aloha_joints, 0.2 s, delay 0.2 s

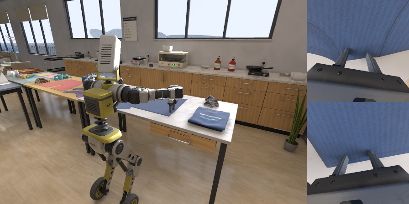R joints 91 47 -103 81 -88 78 -57, 513 -292 834, 0 0 -100, 100 1 0, 60. L joints 88 52 -99 81 -90 79 -61, 506 329 834, 1 0 -100, -100 -1 -1, 52. Torso joints 350. Base. Camera -725 -811 1448, 80 47 -37, 51 -86 1
[1.540, 0.914, -1.728, 1.408, -1.564, 1.385, -1.067, 0.47, 1.581, 0.828, -1.791, 1.410, -1.535, 1.364, -1.002, 0.55, 0.350, 0.000, 0.000, 0.000]

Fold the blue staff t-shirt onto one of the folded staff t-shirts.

[1.536, 0.907, -1.731, 1.401, -1.565, 1.386, -1.067, 0.41, 1.576, 0.827, -1.792, 1.409, -1.537, 1.357, -1.002, 0.41, 0.350, 0.000, 0.000, 0.000]
